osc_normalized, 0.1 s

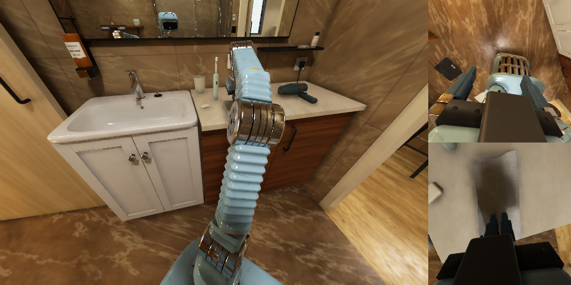R 263 -679 896, 12 -35 -93, -77 -62 13, 10. L 425 202 892, 0 0 -100, 0 -100 0, 94. Camera 17 -74 1170, 41 -66 -63, -85 -52 0

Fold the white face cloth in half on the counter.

[0.063, -0.026, 0.004, -0.045, 0.048, 0.000, 0.78, 0.000, 0.000, 0.000, 0.000, 0.000, 0.000, -1.00]
